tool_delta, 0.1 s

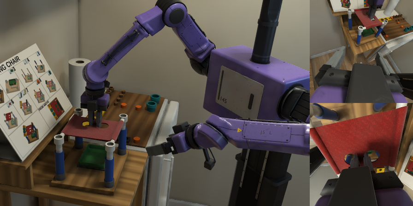R -170 699 1213, 0 100 0, -99 0 14, 17. L 68 595 940, -61 57 55, 67 0 75, 94. Base. Camera 1735, 3 44 90, 100 -7 0

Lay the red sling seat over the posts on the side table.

R500501513500500500483 L500500500 B500500500
